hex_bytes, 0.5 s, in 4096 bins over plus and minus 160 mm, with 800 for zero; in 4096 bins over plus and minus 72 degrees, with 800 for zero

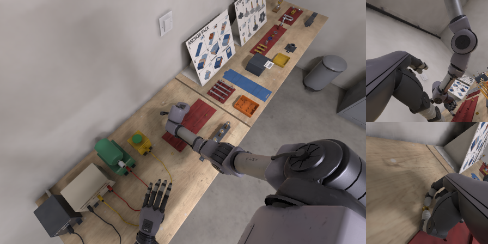R -20 871 496, -1 100 0, 24 0 97, 2, tips 16 32 108, 22 55 110, 5 44 65, -12 41 58, -27 38 53. L -64 675 41, 28 43 86, -13 91 -40, 96, tips 15 12 123, 26 -105 124, 5 -106 125, -16 -106 122, -40 -102 103. Base. Head -52 63. Camera 1669, 0 89 45, 100 0 0

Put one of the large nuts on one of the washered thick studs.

80180375D800800800FFF80080080080080080080080D7FA800800800800800800800800800800800800000800800800800800800800800800800800800800800800800800800800800
